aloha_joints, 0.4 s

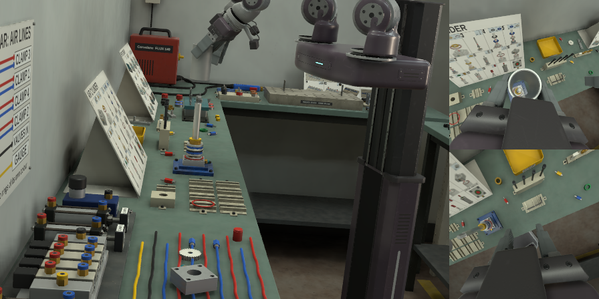R joints 27 -2 40 121 -1 6 1, 336 -329 313, 23 -12 -97, -45 -89 0, 50. L joints -40 13 34 104 1 -15 -1, 434 -126 354, 52 -43 -74, -64 -77 0, 61. Torso joints 933. Base. Camera 926 1858 543, -28 -93 -22, -96 26 9
[-0.700, 0.235, 0.599, 1.818, 0.020, -0.257, -0.015, 0.65, 0.466, -0.034, 0.695, 2.108, -0.019, 0.112, 0.017, 0.53, 0.933, 0.000, 0.000, 0.000]

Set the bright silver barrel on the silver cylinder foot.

[-0.701, 0.272, 0.620, 1.802, 0.019, -0.299, -0.014, 0.55, 0.467, -0.033, 0.695, 2.106, -0.015, 0.113, 0.012, 0.53, 0.933, 0.000, 0.000, 0.000]
